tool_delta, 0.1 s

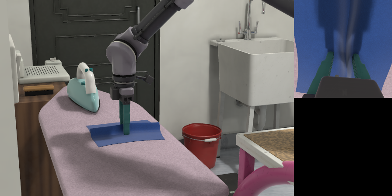R -69 491 1400, 0 100 0, -30 0 95, 34. Camera 1384, 0 27 96, 100 0 0

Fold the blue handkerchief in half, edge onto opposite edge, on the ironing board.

R500500501500500500492
